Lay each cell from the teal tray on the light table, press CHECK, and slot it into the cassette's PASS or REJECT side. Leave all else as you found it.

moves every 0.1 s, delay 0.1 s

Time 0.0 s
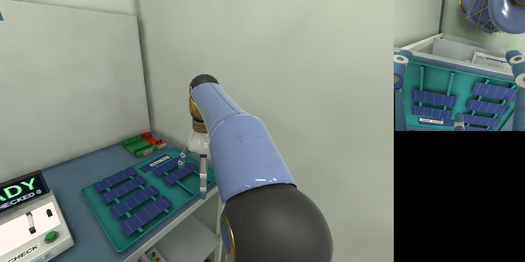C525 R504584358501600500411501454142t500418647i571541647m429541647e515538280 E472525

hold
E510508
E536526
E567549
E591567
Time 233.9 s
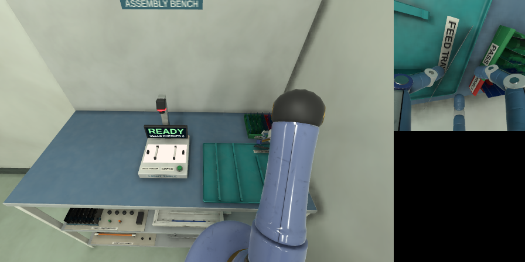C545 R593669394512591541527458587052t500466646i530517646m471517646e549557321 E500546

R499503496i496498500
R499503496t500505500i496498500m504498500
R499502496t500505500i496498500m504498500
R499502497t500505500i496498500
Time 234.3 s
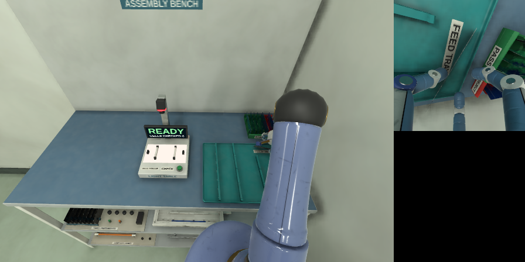C545 R592671392512591541527458587041t500472646i525514646m475514646e550557320 E500546

R499502498t500505500i496498500m504498500
R499502498t500505500i496498500
R500502497t500504500i496498500m503498500
R500501498t500505500i496498500m503498500
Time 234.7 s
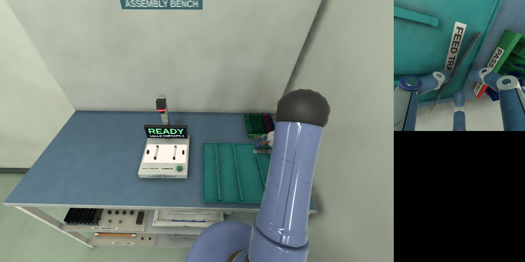C545 R592672391512591541527458587031t500478646i521512646m479512646e550557320 E500546

R500501499t500504500i496498500m503498500
Rt500505500i496498500m504498500
Rt500505500i496497500m504498500
R500500499t500505500i496497500m504498500
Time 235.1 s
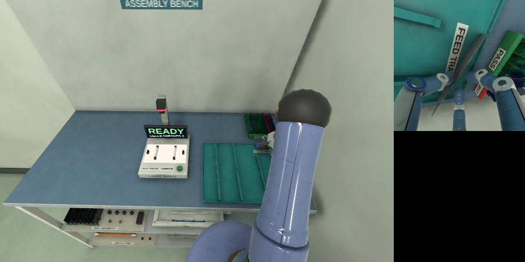C545 R592672391512591541527458587020t500484646i516510647m483510646e551556319 E500546

R500501499t500505500i496497500m504498500
Rt500505500i496498500m504498500
Rt500505500i496498500m504498500
Rt500505500i495498500m504498500
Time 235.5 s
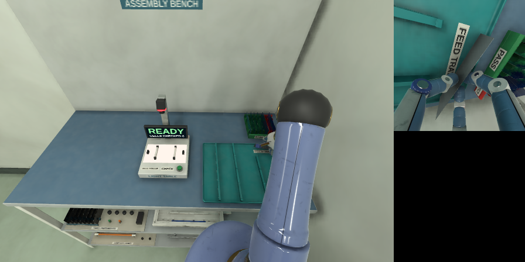C545 R592672391512591541527458587009t500490647i512506647m487508646e551557319 E500546

Rt500505500i495497500m504497500
R500499499t500499500i500499500m504497500
R499491499t500499499m505497499
R496481498m505496499
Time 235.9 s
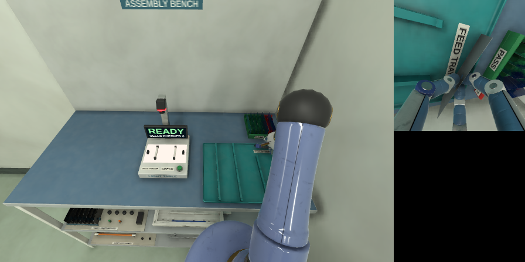C545 R592672390512591541527458587004t500491648i509506647m491506647e551556319 E500546

R489471493t500503499i497498499m501498499
R480467487500499500500t500507497i493496496m503497497
R467470479501498499500t500508496i491495495m505497496
R457477472501497499500i493495496m506496496
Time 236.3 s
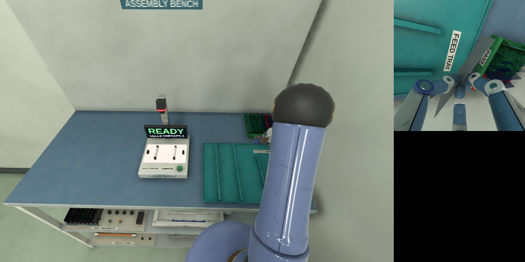C545 R585660387512590541526457587000t500492647i507505646m493505646e545549313 E500546

R450480468501497500500t500506497i495495497
R446482468501497500500
R444485472501497500500
R441487477502496500500
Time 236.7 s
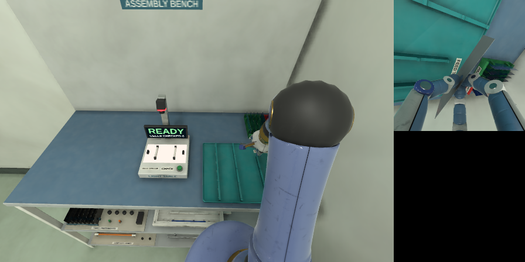C545 R563651374511589544521454586000t500492646i507505646m494505646e534538296 E500546

R438490484502496500500
R436493490501496500500
R435497497501497500500
R435501501502496500500
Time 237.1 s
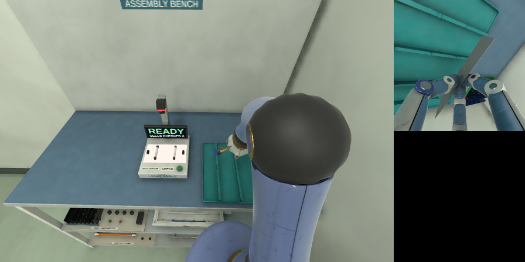C545 R537647368509587548516452586000t500492646i507505646m494505646e523534283 E500546

R434502503503496499500
R434503504503496500500e453514491
R433504505503496500500e455516491
R434505505502496500500e459518491
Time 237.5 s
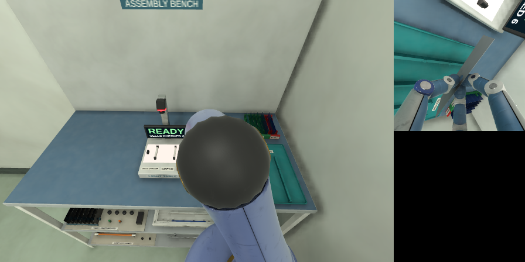C545 R509648371507585551512448585000t500492646i507505646m494505646e504538279 E500546

R435505504502495500500e461520490
R434505504503495501500
R437504505503496501500i496494497m505495497
R440503506502496501500
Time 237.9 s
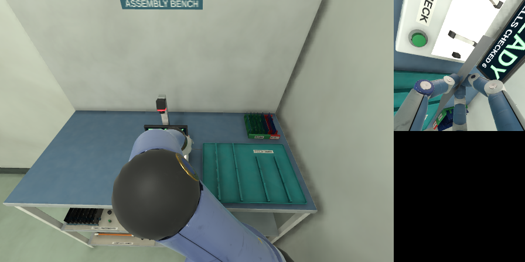C545 R481650373505584555506445583000t500492646i507505646m494505646e486547275 E500546

R451505508502497500500
R466508511502497500500
R481510514
R492510514
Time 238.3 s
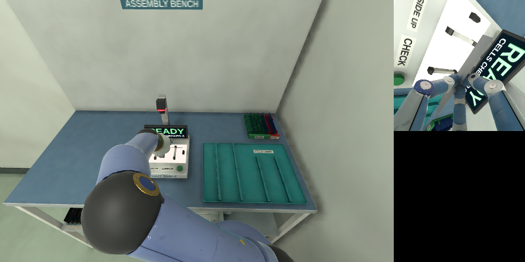C545 R462653378503582557503443582000t500492647i507504646m494504646e474557274 E500546

R498506509
hold
hold
R501500500
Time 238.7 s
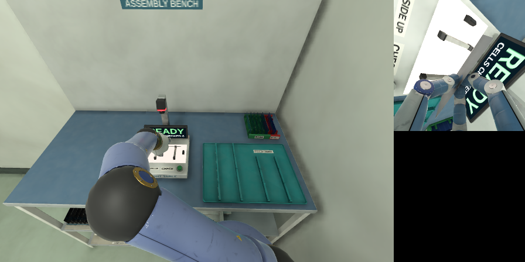C545 R461655381502582557503443582000t500492647i507504646m494504646e473560278 E500546

hold
hold
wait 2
R501506506499500500500
R501512511498499500500
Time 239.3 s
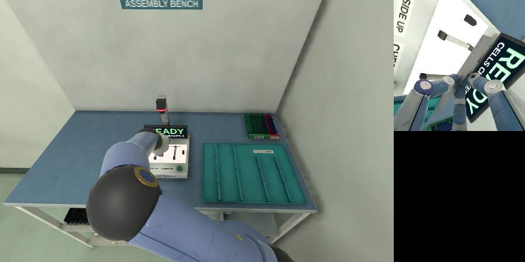C545 R461656381502582557503443582000t500492647i507504646m494504646e473560278 E500546

R500512510t500507497i497494498m504495498
R500508504
R501505501500500500500
R501503501t500507497i494496496m505496496
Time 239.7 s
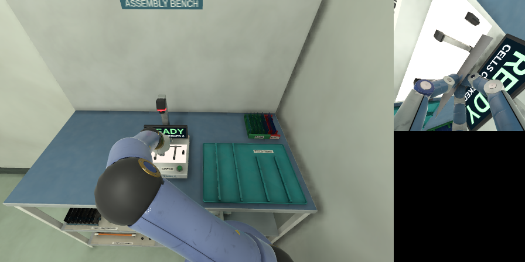C545 R461660384502583556502444583000t500492647i507504646m494504646e473562283 E500546

hold
hold
hold
hold
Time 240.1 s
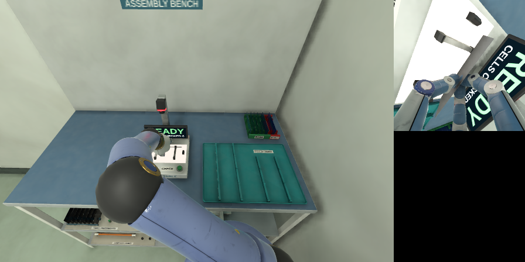C545 R461661385502583555502445583000t500492647i507505646m494504646e472563284 E500546

R500501499t500505498i496496498m504497498
Rt500502499i499499499m501499499
R500501499t500499500i501500500m499500500
R500500499t500499500i501500500m499500500
R500501498t500498500i502501500m498501500
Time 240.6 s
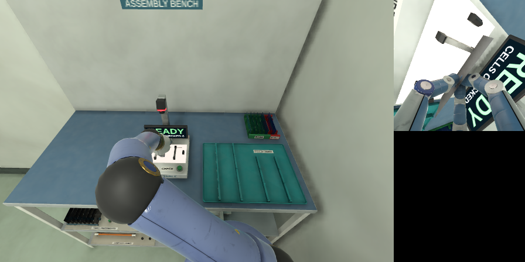C545 R461661384502583555502445583002t500491647i508505646m493505646e472563283 E500546

R500501498t500498500i502501500m498501500
R501504498501500500500t500493499i505503500m495503500
R502507498502500501500t500489499i510505500m490505500
R501510495t500490499
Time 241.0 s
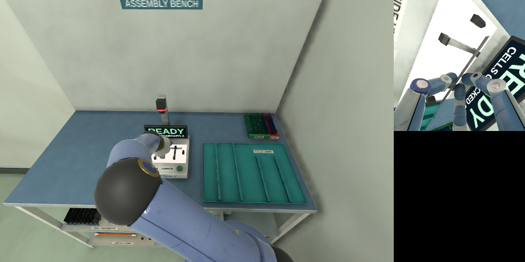C545 R461663383502583556502444583011t500486647i511507646m489507646e472563283 E500546

R501510492
R500507490t500498500
R501502490m498501500
R502497487i501500500
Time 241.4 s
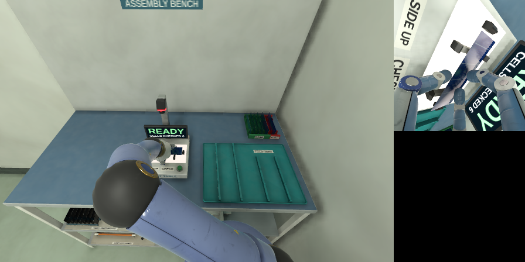C545 R461666380501582557502443582027t500478646i518511646m482511646e472563282 E500546

R505493485
R514491484
R524491483
R533489480
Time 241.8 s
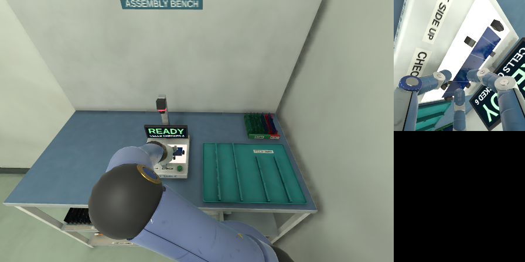C545 R466663373501582557502443582028t500478647i519511646m481511646e474559278 E500546

R535490478
R528497484
R518507492500501499500
R509513498
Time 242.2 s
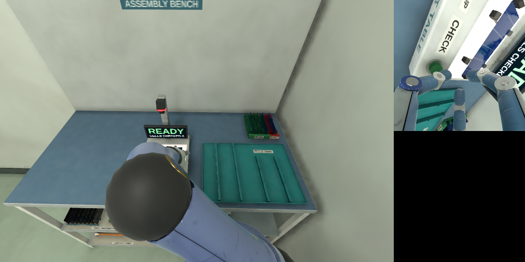C545 R478661366501582557503443582028t500478647i519511646m481511646e483549275 E500546

R503514500
R501510501
R500504500
R499493500
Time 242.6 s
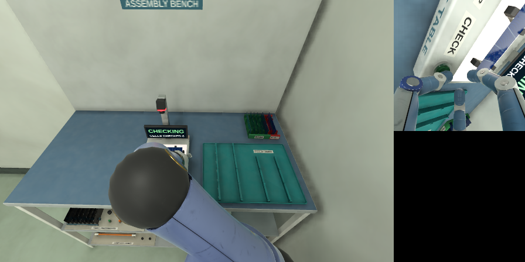C545 R480666366502582557503443582027t500480645i519511646m481511646e483551279 E500546

R494484502t500496501
R479483507t500497501
R464488512
R459496517
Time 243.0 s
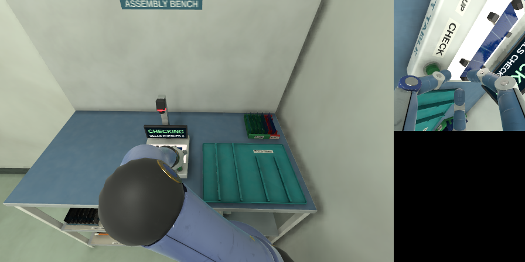C545 R474660368502582557503443582029t500477646i519511646m481511646e481551274 E500546

R465501519t500501500
R480502513
R493501505
hold
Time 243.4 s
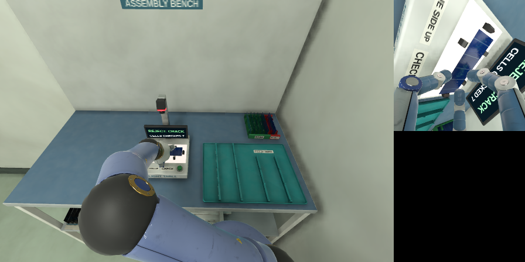C545 R462660374502582557503443582028t500478646i519511646m481511646e473559274 E500546

hold
hold
R497502503500504494500t500496500i503502500m497501500
R492505507500509488500t500494500i505503500m495502500
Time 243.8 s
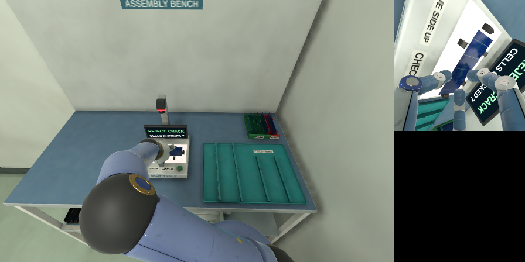C545 R462660374503582557503443582028t500478646i519511646m481511646e472559274 E500546

R485506508500511484500
R485506509500512482500
R487506508500512483500e474563504
R490507508500511485500e485550511
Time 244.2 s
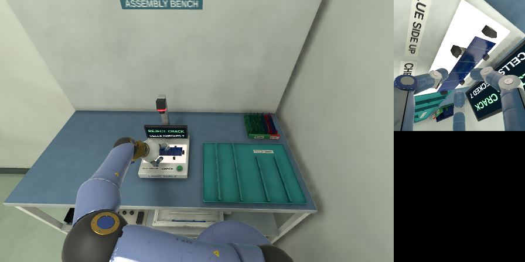C545 R457663378532579553503443582039t500472646i524514646m476513646e457582270 E500546

R495508507500506491500e493530515
R499508507
R500506507
R500503507
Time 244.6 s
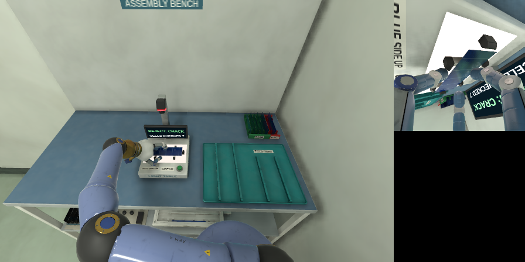C545 R456666380544574550503443582039t500473646i524514647m476513646e453596275 E500546

R500500507
R500498507
R501498505t500498501
hold
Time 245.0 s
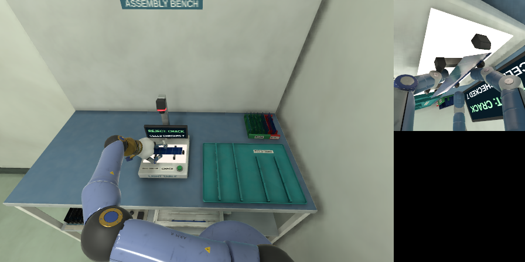C545 R456666383544575550503443582039t500473646i524514647m476513646e454597278 E500546

R500499500
Rt500501500
Rt500501500
hold
hold
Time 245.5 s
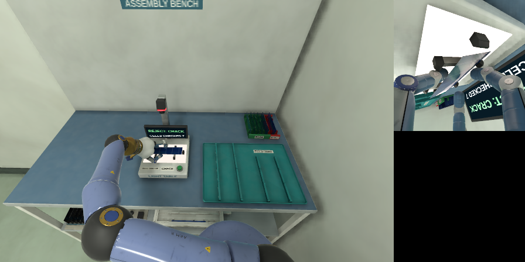C545 R456665384544575550503443582039t500472647i524514647m476513646e454597278 E500546

R499499499
hold
R500500500
hold
hold
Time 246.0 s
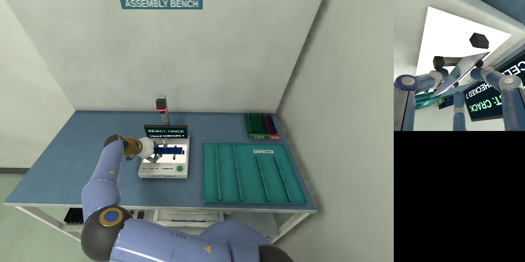C545 R456665383544575550503443582039t500473647i524514647m476513646e454597278 E500546

R500497500t500504500i497498500m502499500
R500494500t500505500i496498500m504498500
R500493501t500505500i496498500
R500494501t500505500i496498500m504498500
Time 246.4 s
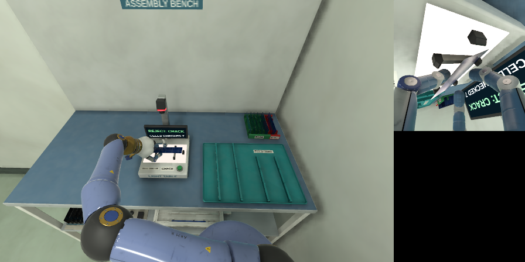C545 R456664384544575550503443582033t500477647i521512647m478512646e454596278 E500546

R501495501t500505500i496497500m504498500
R501495500t500505500i496497500m504498500
R500496500t500505500i496497500m504498500
R500496501t500505500i496498500m504498500
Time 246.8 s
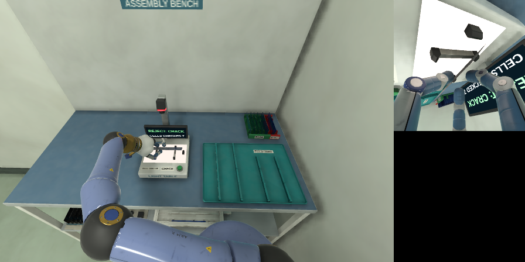C545 R456662384544575550503443582022t500483647i517509647m483510646e454595278 E500546

R500497501t500505500i495498500m504498500
R500497500t500505500i495498500m504498500
R500498500t500505500i495497500m504498500
Rt500505500i495497500m504498500
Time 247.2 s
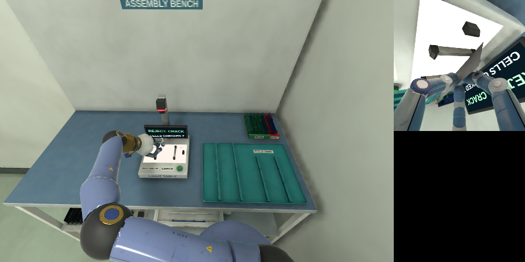C545 R456661384544575550503443582010t500489647i512507647m487507646e455594278 E500546

R500499501t500506500i495497500m504498500
R500499500t500501499i495497499m504497500
Rt500502499m500499500
R501498499t500506497i495496496m504497497
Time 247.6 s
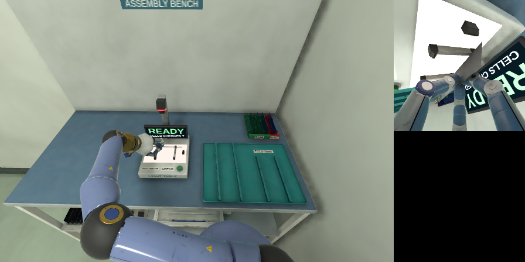C545 R456660384544575550503443582003t500492647i507505647m491506647e455594278 E500546

R502490497t500509496i494495496m506496496
R505481494499499500500i495495496
R515477494498496500500t500507497
R527480497497492500500m504495497
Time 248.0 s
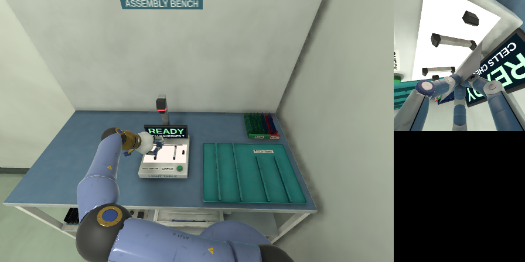C545 R457655382543575550502444583000t500493647i506505646m492506646e455591276 E500546

R543487504495488499500i496494497
R556494510493485499500e522458509
R565498513492483498500
R567498512492482497500
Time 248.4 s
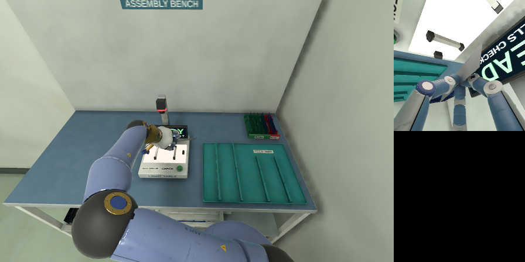C545 R477651384533579551485451586000t500493647i506505646m492505646e462575276 E500546

R567498512492481497500
R566498514492481497500
R565498515492481496500
R565497516492481495500
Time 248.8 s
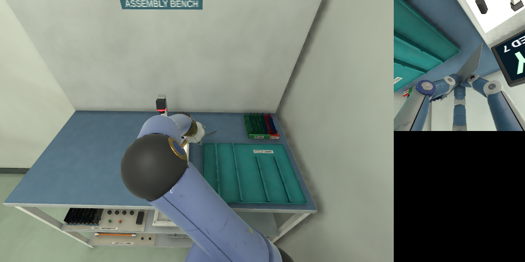C545 R506650390523584550459462583000t500493647i506505646m492505646e482555289 E500546

R565497517493481495500t500507496i497494497m503495498
R565497518494481495500
R566497520495482494500
R567497522495482494500e554501525
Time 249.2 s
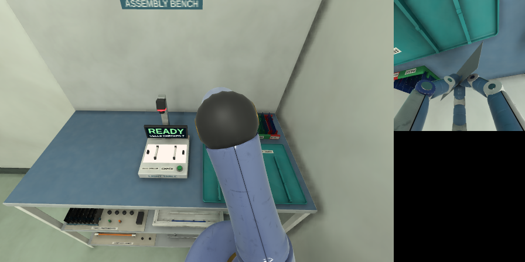C545 R533649397516587547434474571000t500493647i506504646m492505646e509546302 E500546

R566500524495482494500t500508496i498494498m502496498
R563501525496482493500
R562501526497482493500
R563501526497482493500
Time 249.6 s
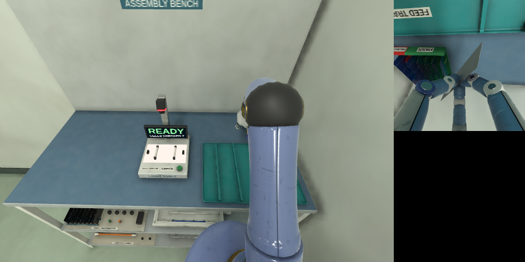C545 R561649407513589544416486552000t500493647i506504646m492505646e531548312 E500546

R565502528498482493500
R564503529499482493500
R563503530500483492500
R559502528500483492500
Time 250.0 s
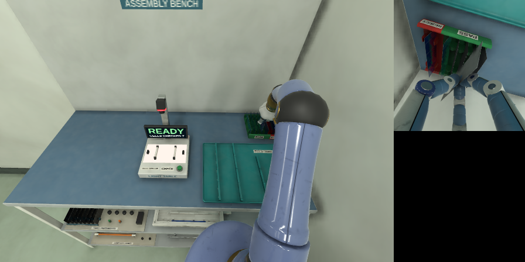C545 R588650419510589544404497528000t500493647i506504646m492505646e552559321 E500546

R551502523501485493500
R540504516501489495500
R525507510501493497500
R514510507501496498500
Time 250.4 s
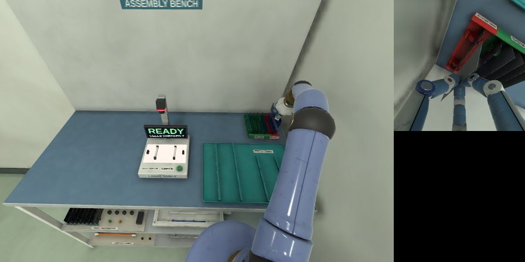C545 R609651427509589545401506509000t500493647i506504646m492505646e567574327 E500546

R506507504
hold
hold
hold
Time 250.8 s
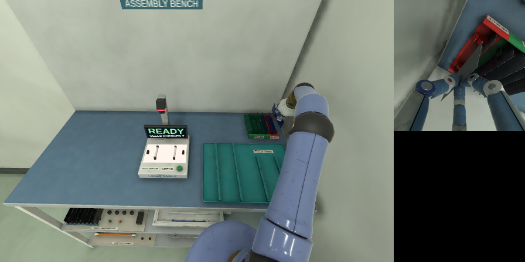C545 R611653429509588546400507506000t500493647i506504646m492505646e570579329 E500546

R498511500502503496500
R497521499503505493500
R497523498502504495500t500509495i499495498m501495498
R499519499
